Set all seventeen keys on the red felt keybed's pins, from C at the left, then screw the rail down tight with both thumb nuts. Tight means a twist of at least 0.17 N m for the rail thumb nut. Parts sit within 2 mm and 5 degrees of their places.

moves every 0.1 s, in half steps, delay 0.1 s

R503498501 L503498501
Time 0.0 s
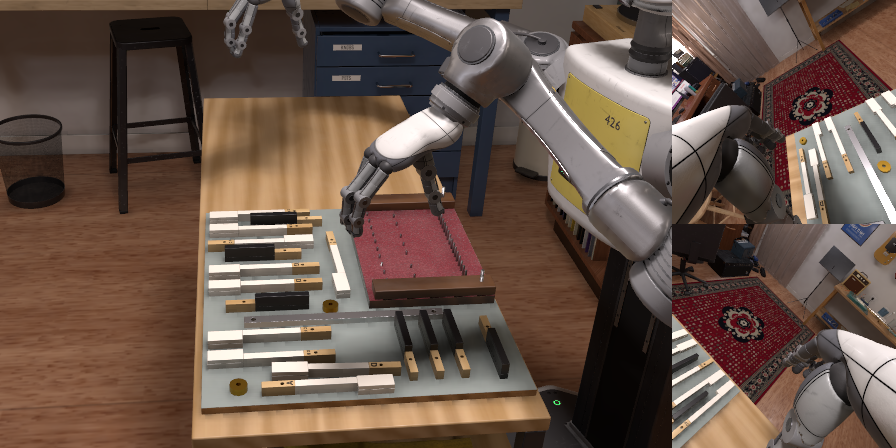C530 R477623613501600498408500460104t509490633i525612635m507613635r489613631e520621691 L526640500500600499592501539104t509510633i525388635m507387635r489387631e603626448

R503494501 L503496501
R502486499e498490496 L502486499e498492501
R504476498e496478497 L504474498e498478501
R504464500e496468497 L504464500e498468501
R504456500e497462495 L503456501e496462502
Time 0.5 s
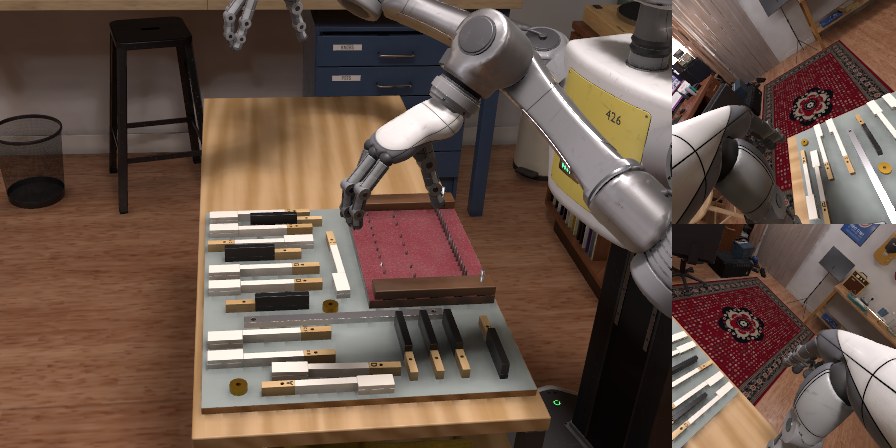C530 R477619613501600498408500460104t509490633i525612635m507613635r489613631e520619691 L526636500500600499592501539104t509510633i525388635m507387635r489387631e603623448

R503452501e497462493 L503454501e496462502
R502452499e497460493 L502454499e496462502
R502460499e496464495 L502460499e498466501
R502462499e496466497 L504462500e498466501
R504462500e496464497 L503462501e498464501
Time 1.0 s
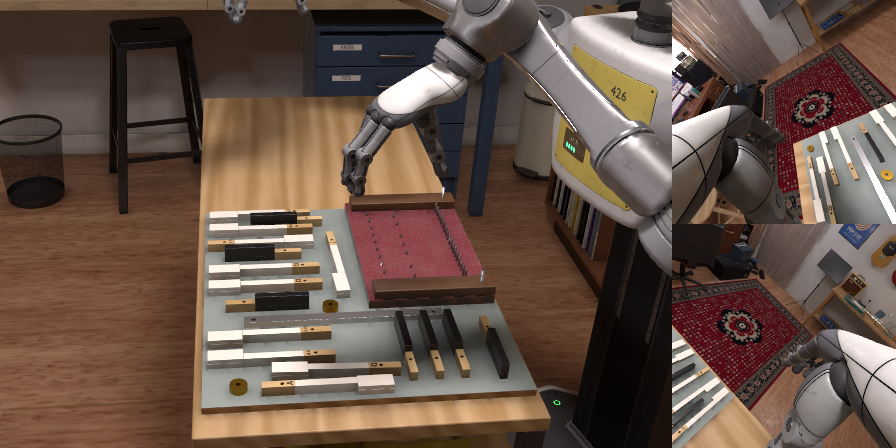C530 R477608613501600498408500460104t509490633i525612635m507613635r489613631e519608691 L526624500500600499592501539104t509510633i525388635m507387635r489387631e603612448

R504458500e498462496 L503460501e498462501
R503462501e498466496 L503464501e498468501
R502468499e496470497 L504468498e498474501
R502464499e496466497 L502464499e497468499
R504454498e496458495 L502454499e496460502
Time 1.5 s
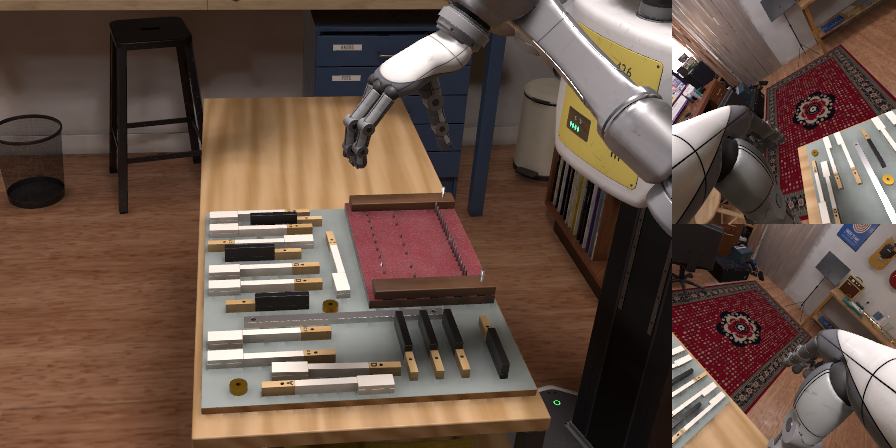C530 R477598613501600498408500460104t509490633i525612635m507613635r489613631e519598691 L526615500500600499592501539104t509510633i525388635m507387635r489387631e603602448

R504454500e498458496 L504454500e498458501
R504458500e498462496 L504460500e498464501
R503462501e496466495 L503462501e496468502
R502460499e496464495 L502460499e496464502
R502460499e496462497 L502460499e498462501
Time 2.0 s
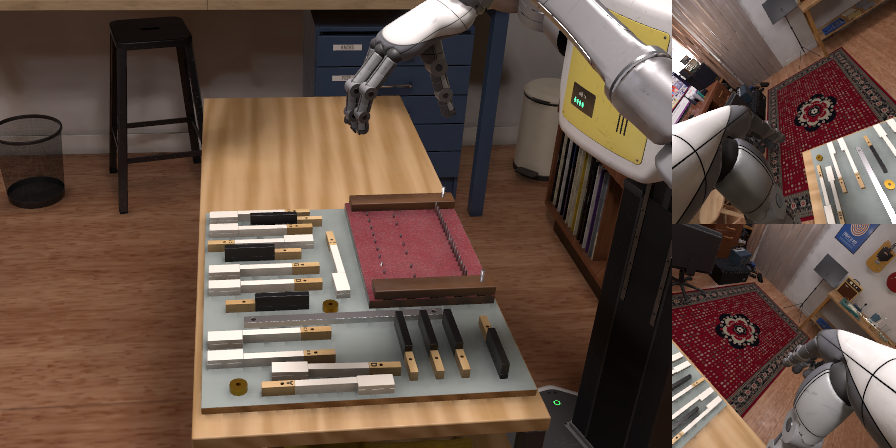C530 R477587613501600498408500460104t509490633i525612635m507613635r489613631e519587691 L526603500500600499592501539104t509510633i525388635m507387635r489387631e603591448

R504458500e498460496 L504458500e498462501
R504460500e498464496 L504460500e498464501
R504464500e496468497 L504464500e498468501
R503472501e498470501 L503474501e497472499
R502484499e498482501 L502484499e497484499
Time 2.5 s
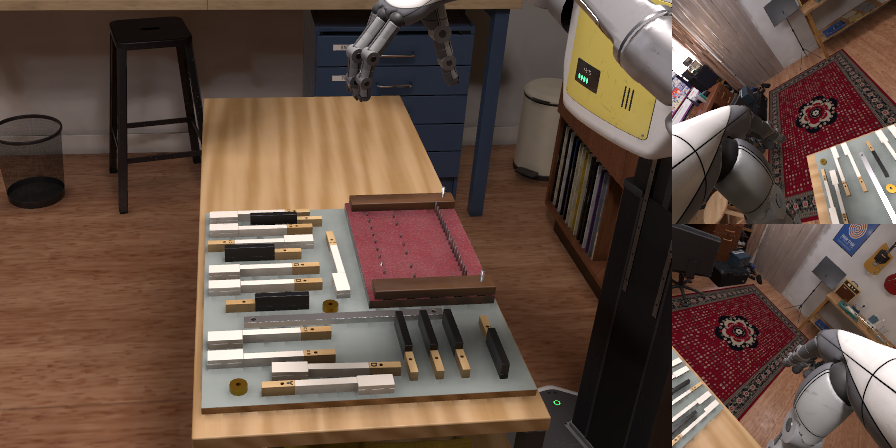C530 R477577613501600498408500460104t509490633i525612635m507613635r489613631e519577691 L526593500500600499592501539104t509510633i525388635m507387635r489387631e603581448

L502494499e498494501
Le498502501
hold
hold
hold
Lm500501500
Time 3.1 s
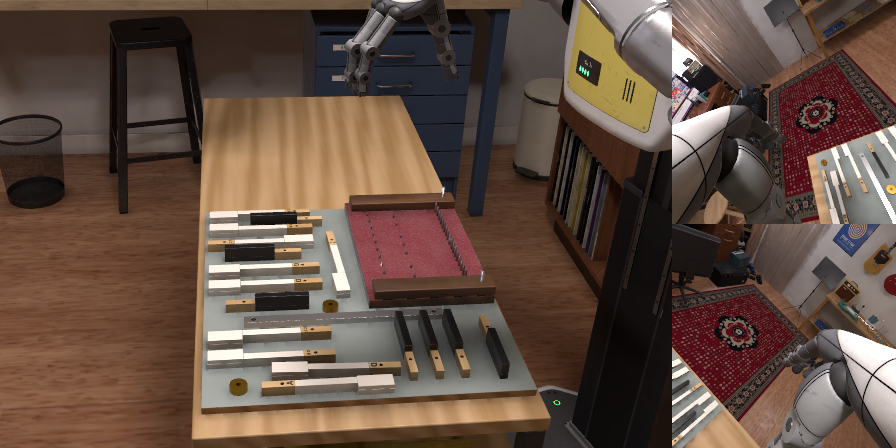C530 R477576613501600498408500460104t509490633i525612635m507613635r489613631e520574691 L526592500500600499592501539104t509510633i525388635m507387635r489387631e603578448

Li498500500m499513501r500507501
Li495500500m498546486r499535497
Li493500500m499557464r500565471
Li494500500m501547451r500558448
Li496500500m502521463r503531446
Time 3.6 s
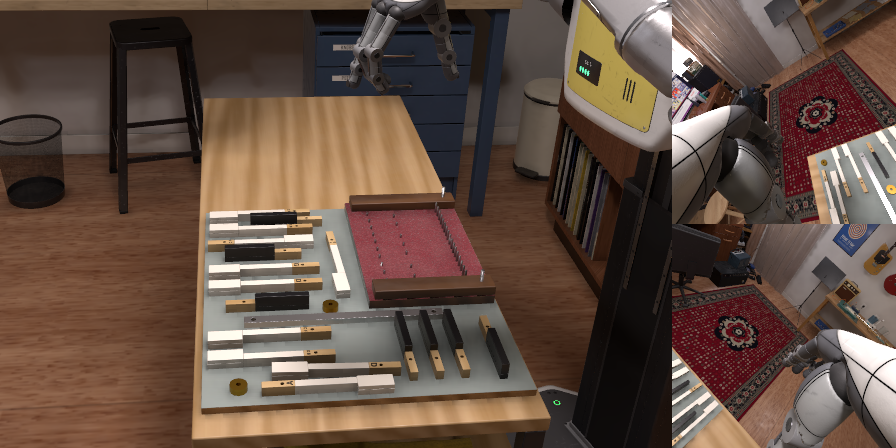C530 R477576613501600498408500460104t509490633i525612635m507613635r489613631e520574691 L526592500500600499592501539084t509510633i520388635m505432621r487425626e603578448

Lm501506483r501506468
Lm501502492
Lm500501495r500500497
L501504502500504500500t501495501i500503501
L496518502498510501500t501492501i500506501
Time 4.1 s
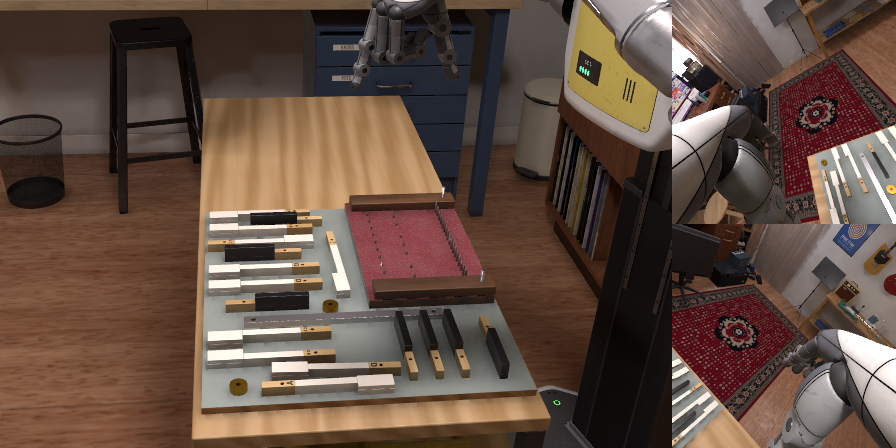C530 R477576613501600498408500460104t509490633i525612635m507613635r489613631e520574691 L526592500500600499592501539073t509510633i516390635m507453582r489456572e603578448

L490538502496518500500t502489500i500509500
L480562505495530498500t502489500i500510500
L472582506495542498500t502490500i500509500
L470594507493548499500t502491500i500510500
L471598509492550502500t502490500i500511500
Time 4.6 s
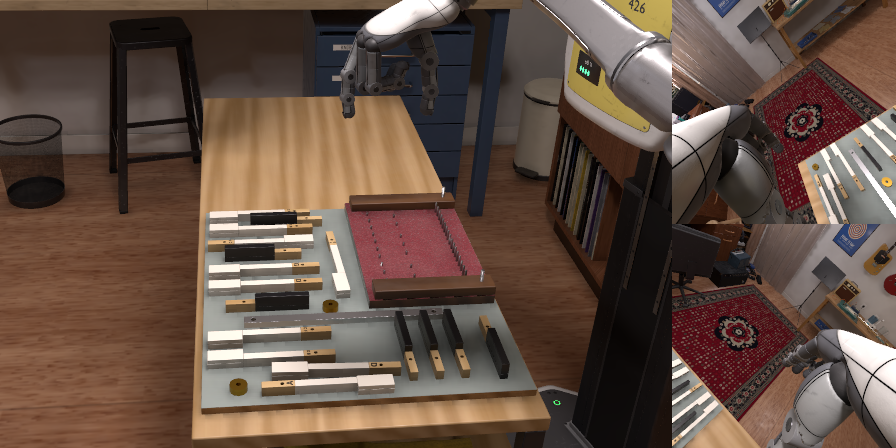C530 R477576613501600498408500460104t509490633i525612635m507613635r489613631e520574691 L521606500501600495599500516051t511495634i516402636m507453580r489456572e604587447

L469598510495552503500t502489500i500510499
L470598507495552503500t502490500i500509500
L470598507495552503500t502491500i500509500
L470598507495552504500t501492500i500510500
L469596505495552504500t501493500i500511500
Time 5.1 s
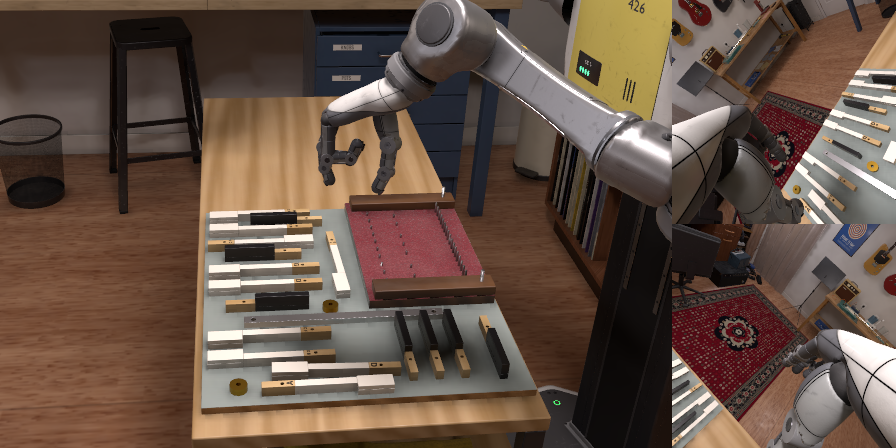C530 R477576613501600498408500460104t509490633i525612635m507613635r489613631e520574691 L512633502497599489595500469029t513480634i516418636m507453580r489456572e604604447

L468596506497552504500t501493500i500511500
L466594507498554505500t501491500i499505500
L466592507498554505500t500501500i500502500
L465590505498554505500t500491498i501511497m500499499r500500498
L463590506499556503500t500501500i500502500m500499500r500500499
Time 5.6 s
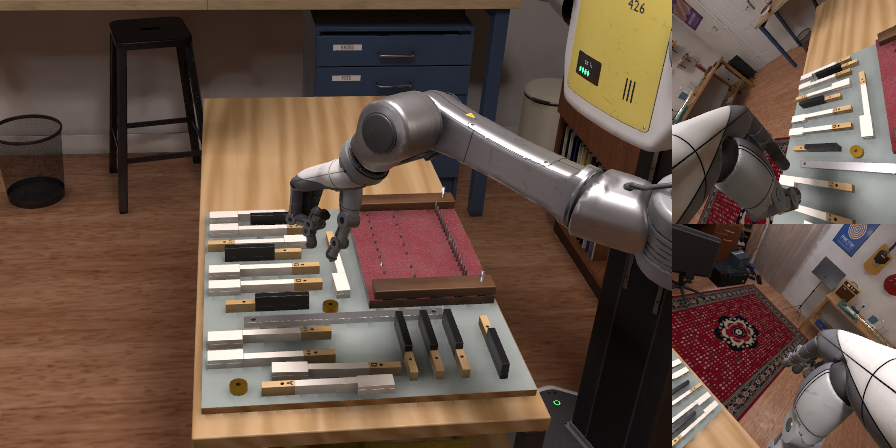C530 R477576613501600498408500460104t509490633i525612635m507613635r489613631e520574691 L502659503488599489568500427012t515470634i516430636m507454580r489456572e600616451

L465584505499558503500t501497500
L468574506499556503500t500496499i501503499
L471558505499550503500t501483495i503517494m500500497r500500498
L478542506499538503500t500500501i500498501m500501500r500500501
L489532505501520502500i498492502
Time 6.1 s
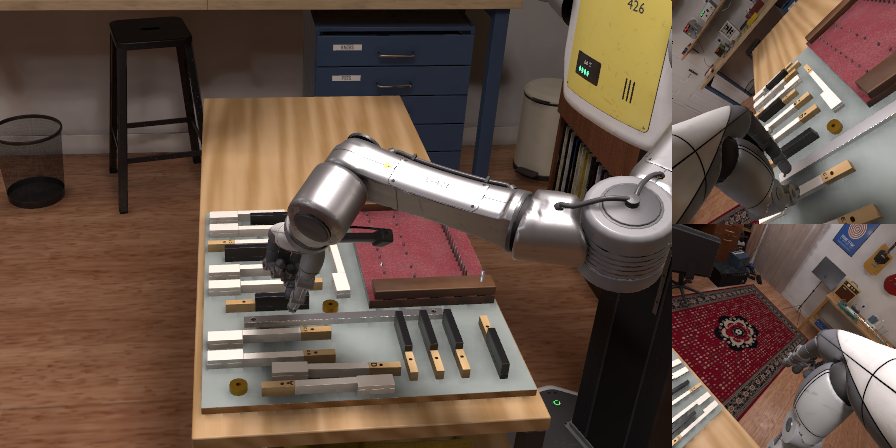C530 R477576613501600498408500460104t509490633i525612635m507613635r489613631e520574691 L491681504483598497523501403001t517463632i518440633m507453580r489456570e587623463

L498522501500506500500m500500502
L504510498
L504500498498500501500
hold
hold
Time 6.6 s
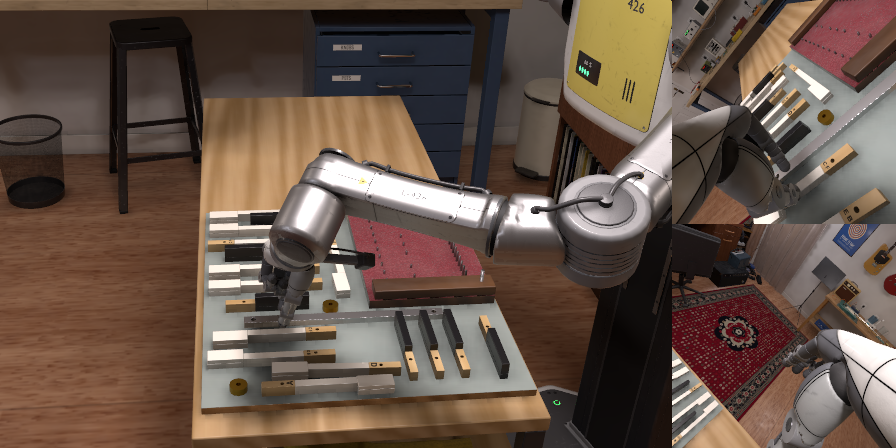C530 R477576613501600498408500460104t509490633i525612635m507613635r489613631e520574691 L489686504482598498513501401009t516467634i516432635m507453581r489456572e583625468

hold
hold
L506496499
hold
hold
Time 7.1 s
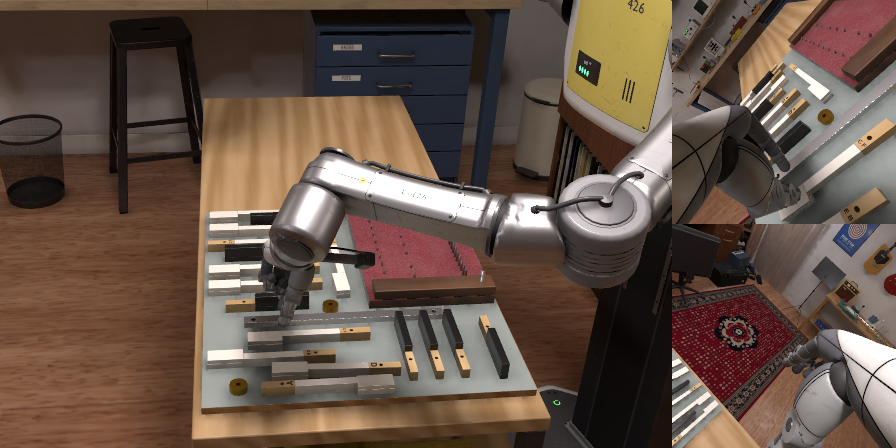C530 R477576613501600498408500460104t509490633i525612635m507613635r489613631e520574691 L489686504482598498514501401009t516467634i516432635m507453581r489456572e583625467

hold
L522494501
L542490500e528496474
L557492500e539498466
L563498502e543504469
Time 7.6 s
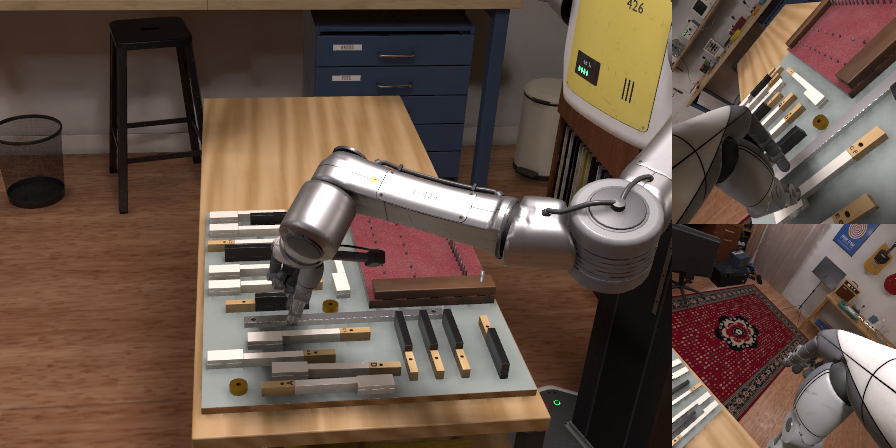C530 R477576613501600498408500460104t509490633i525612635m507613635r489613631e520574691 L493685504482598498514500401009t516467634i516432635m507453581r489456572e587625464

L547502502502502499500e531506481
L527506501
hold
hold
L503498501
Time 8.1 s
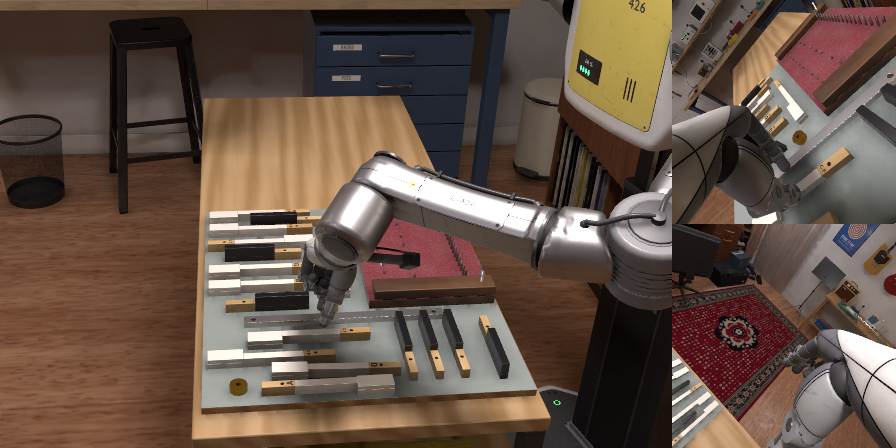C530 R477576613501600498408500460104t509490633i525612635m507613635r489613631e520574691 L503686505482598498513501401009t516467634i516432635m507453581r489456572e595626458

hold
L504500500
L504512498
L504524498
L503528501
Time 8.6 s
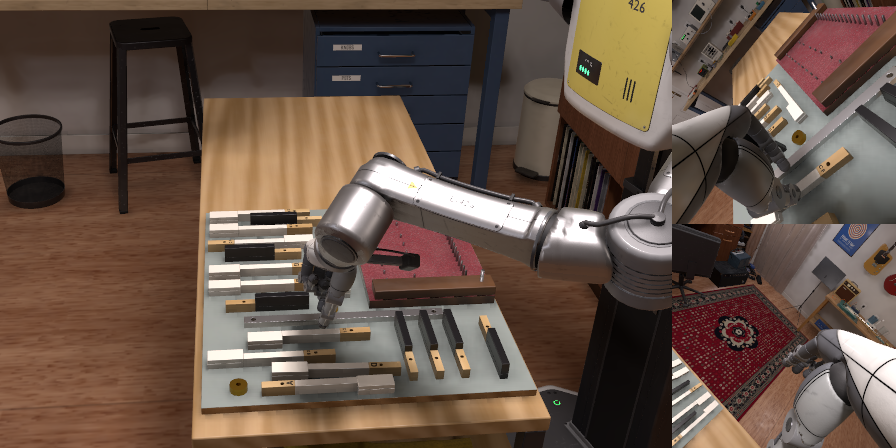C530 R477576613501600498408500460104t509490633i525612635m507613635r489613631e520574691 L503687505482598499513501401009t516467634i516432635m507453581r489456572e595626459

L503528501
L502522499
L502514499t501497500i500501500
Lt501494500i500504500
L504500500t501494500
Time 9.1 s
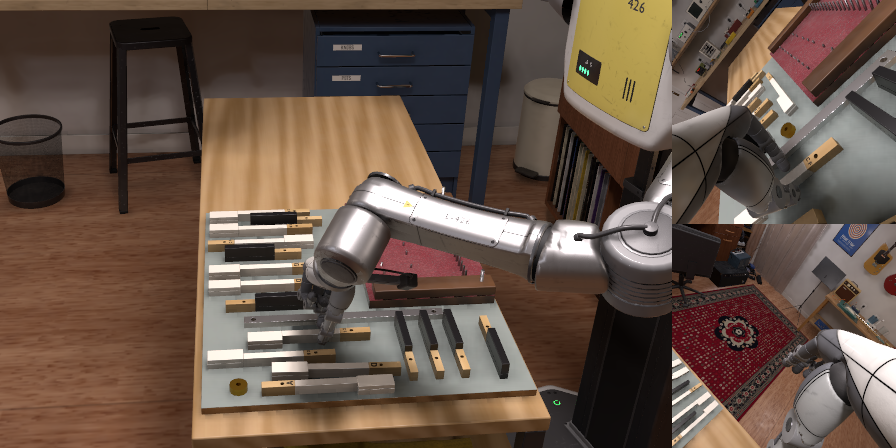C530 R477576613501600498408500460104t509490633i525612635m507613635r489613631e520574691 L503694505482598499513501401008t516467634i516432635m507453581r489456572e595630460

Lt501495500i501504500
Lt501495500i501504500
Lt500497499i500502499
Lt501493497i501507497m500500498r500500498
Lt501488496i501511496m500500496r500500497
Lt501487495i502512496r500500497
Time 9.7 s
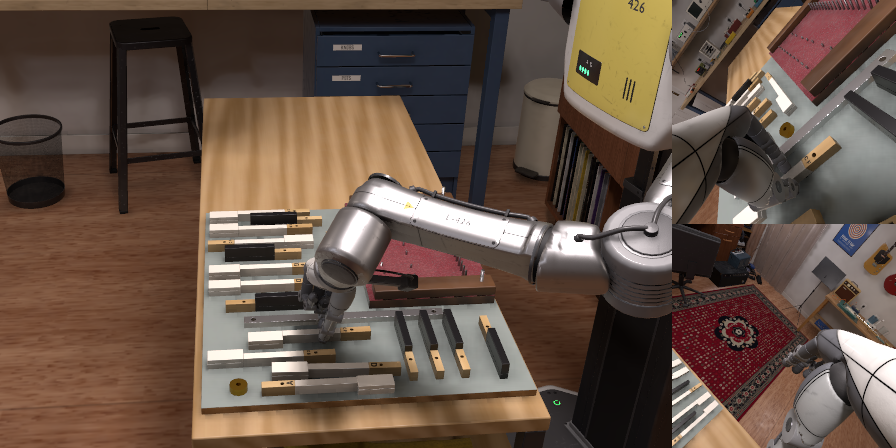C530 R477576613501600498408500460104t509490633i525612635m507613635r489613631e520574691 L504694505482598499513501401000t517461634i517437635m507453580r489456571e595630460

L503490501t501488496m500500497r500500497
L503480501t501488496m500500497r500500497
L502462499t501489496m500500497r500500497
L506444504t501489496m500500497r500500497
L515436528t501489496m500500497r500499497
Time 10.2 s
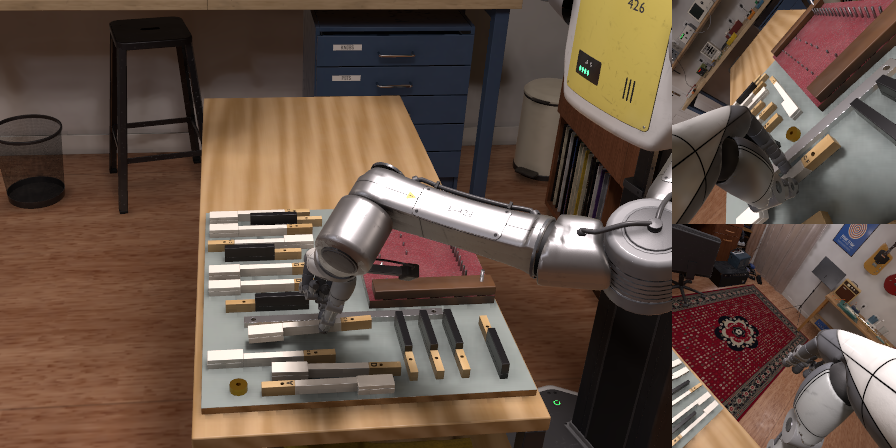C530 R477576613501600498408500460104t509490633i525612635m507613635r489613631e520574691 L504689505482598499513501401000t517460634i517437635m507452574r489456566e595628459

L529440557501498502500t501488496m500500497r500499497e501476488
L540464585t501488496m500500497r500499497
L547486602t501488496m500500497r500499497
L550498611t501488496m500500497
L550500611501500502500t501488496m500499497r500499499
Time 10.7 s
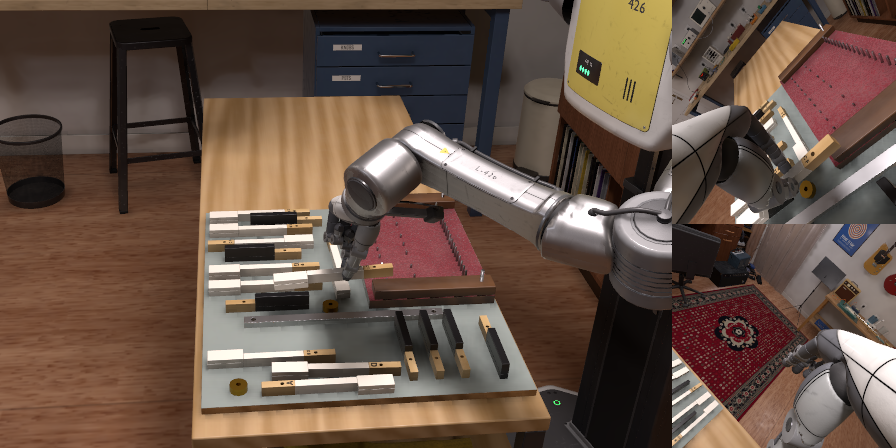C530 R477576613501600498408500460104t509490633i525612635m507613635r489613631e520574691 L513678525481598498514501401000t517460634i517437635m507452570r489455561e596624457

L550500611t501488496
L550498611t501489496
L550498611t501489496
L550500611501500502500t501489496
L551500609t501489496
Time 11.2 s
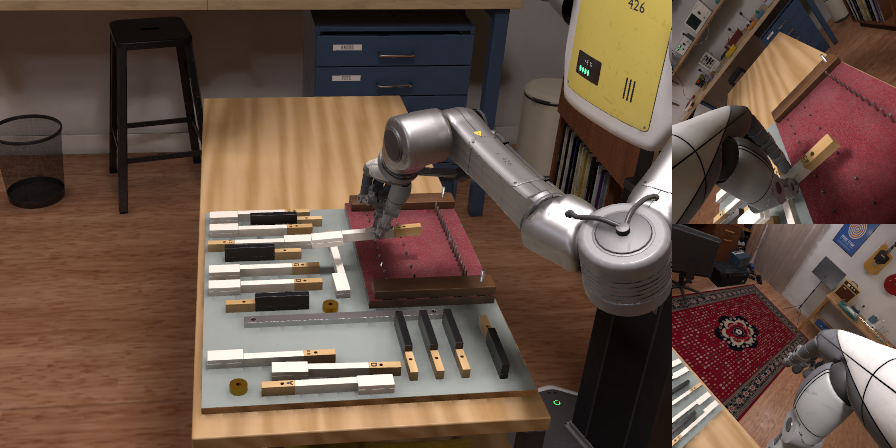C530 R477576613501600498408500460104t509490633i525612635m507613635r489613631e520574691 L525679556480598498514501401000t517460634i517437635m507451568r489454560e591633465

L551500609t501489497
L551500611501500502500t501489497
L548500608t501489497
L545502596t501488496
L539506579501500502500t501488496
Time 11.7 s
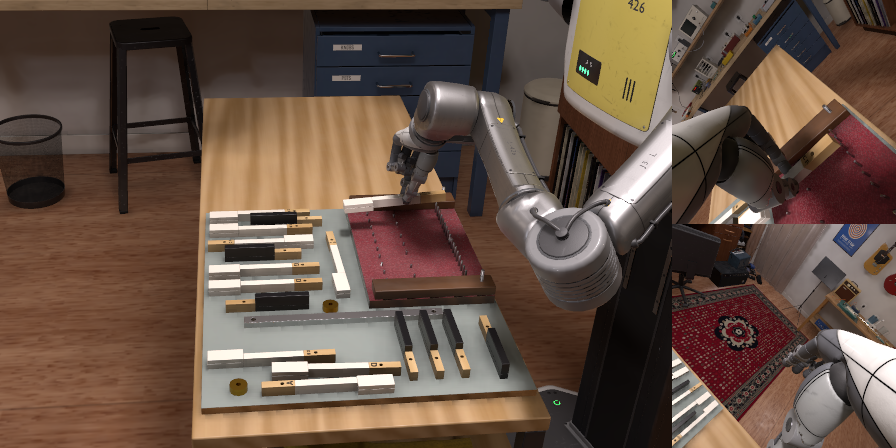C530 R477576613501600498408500460104t509490633i525612635m507613635r489613631e519574691 L538679586480598498514501401000t517461634i517437635m507451568r489454560e582645483

L525516548t501488496
L514522520t501489496
L506514504t501489496
Lt501489496
Lt501489496
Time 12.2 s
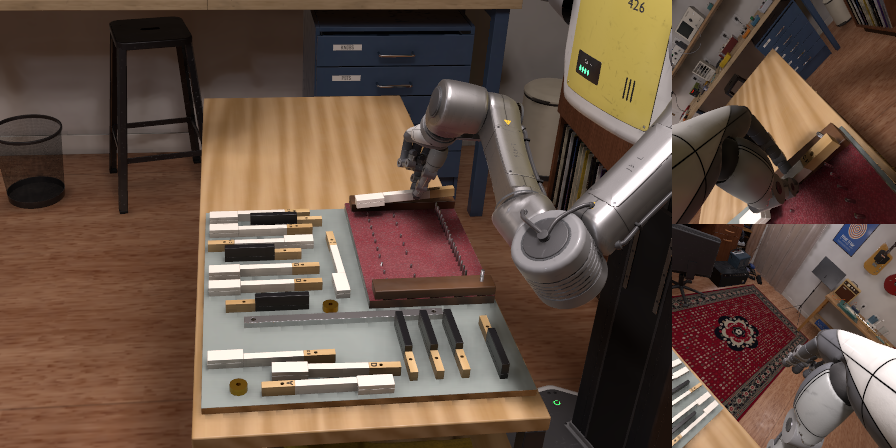C530 R477576613501600498408500460104t509490633i525612635m507613635r489613631e519574691 L542683595479598498515501401000t517460634i517437635m507451568r489454560e581651492

Lt501489496
L504498498501502502500t501489497
L504504494504502509500t501489497
L503510492507502515500t501489497
L502510495505502511500t501488496
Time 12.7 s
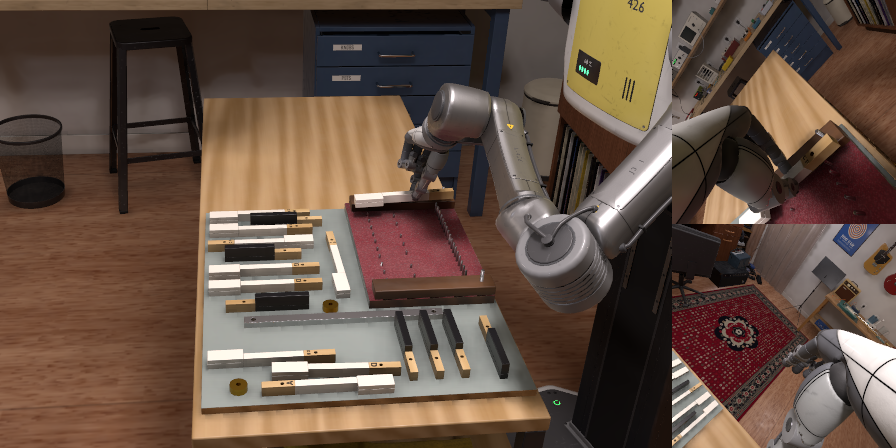C530 R477576613501600498408500460104t509490633i525612635m507613635r489613631e519574691 L542684595475597500514504401000t517461634i517437635m507451568r489454560e582652491

L501506497t501489496
L500508500t501489496
R503498501 L500510500502500499500t501489496
L502508499502500495500t501489496
L501504497501502493500t501489497
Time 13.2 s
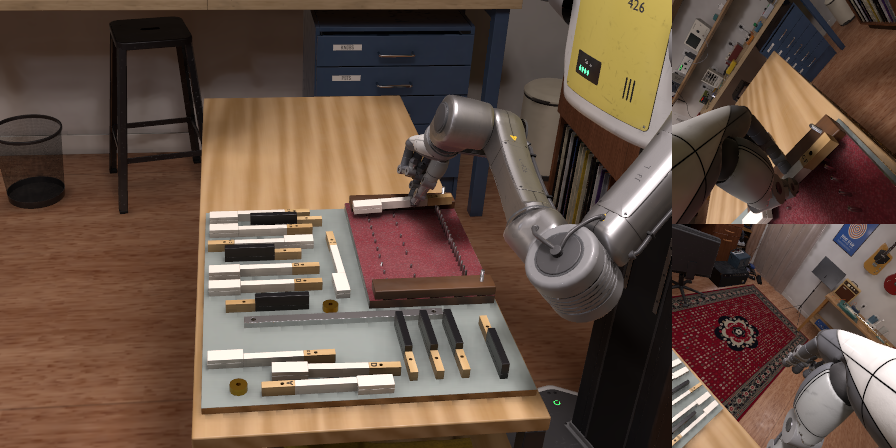C530 R477576614501600498408500460104t509490633i525612635m507613635r489613631e519574691 L542687594473596502513506401000t517460634i517437635m507451568r489454560e586655490

L499502498500502491500t501489497
L497502499502500490500
L500500500501500493500t501489496
Lt501488496
Lt501488496
